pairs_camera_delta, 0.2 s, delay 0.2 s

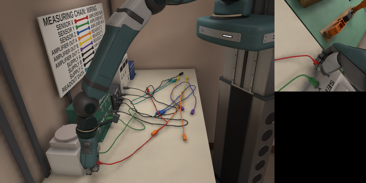R -144 242 714, 0 53 85, -10 84 -53, 8, tips 17 36 123, 24 60 125, 7 59 124. Base. Camera 567, -9 -89 -44

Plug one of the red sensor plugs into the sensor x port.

position x=-4 y=-1 z=+1 rotation rx=-0.2 ry=+0.0 rz=+0.2 grip=-8 thumb thumb_x=+3 thumb_y=+32 thumb_z=-16 index index_x=-3 index_y=-16 index_z=-7 middle middle_x=-2 middle_y=-17 middle_z=-9
